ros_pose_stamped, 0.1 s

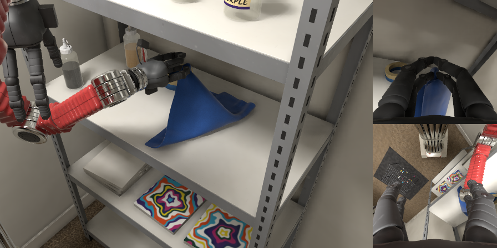R 339 14 1323, 0 0 -100, 0 100 0, 126, tips 18 -74 147, 18 74 147, -18 74 147, -18 -74 147. L 616 322 1157, 77 63 -14, 64 -73 25, 0, tips 18 2 147, 18 -6 148, -18 -7 147, -18 8 147. Camera 516 -510 1669, 10 74 -66, 99 -13 0
right_pose: {position: {x: 0.3387, y: 0.0138, z: 1.3231}, orientation: {x: 0.000, y: -1.000, z: 0.000, w: 0.001}}
right_gripper: {position: 0.1261}
right_thumb: {thumb_x: 0.0184, thumb_y: -0.0738, thumb_z: 0.1467}
right_index: {index_x: 0.0184, index_y: 0.0736, index_z: 0.1467}
right_middle: {middle_x: -0.0184, middle_y: 0.0736, middle_z: 0.1467}
right_ring: {ring_x: -0.0184, ring_y: -0.0736, ring_z: 0.1467}
left_pose: {position: {x: 0.6158, y: 0.3223, z: 1.1569}, orientation: {x: -0.673, y: -0.343, z: -0.641, w: 0.138}}
left_gripper: {position: 0.0000}
left_thumb: {thumb_x: 0.0181, thumb_y: 0.0021, thumb_z: 0.1468}
left_index: {index_x: 0.0184, index_y: -0.0065, index_z: 0.1482}
left_middle: {middle_x: -0.0184, middle_y: -0.0068, middle_z: 0.1466}
left_ring: {ring_x: -0.0184, ring_y: 0.0085, ring_z: 0.1470}

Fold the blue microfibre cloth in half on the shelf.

right_pose: {position: {x: 0.3388, y: 0.0139, z: 1.3227}, orientation: {x: 0.000, y: -1.000, z: 0.000, w: 0.001}}
left_pose: {position: {x: 0.6042, y: 0.3332, z: 1.1857}, orientation: {x: -0.653, y: -0.338, z: -0.661, w: 0.147}}
left_thumb: {thumb_x: 0.0182, thumb_y: -0.0328, thumb_z: 0.1199}
left_index: {index_x: 0.0184, index_y: 0.0427, index_z: 0.1043}
left_middle: {middle_x: -0.0184, middle_y: 0.0394, middle_z: 0.1075}
left_ring: {ring_x: -0.0184, ring_y: -0.0395, ring_z: 0.1067}
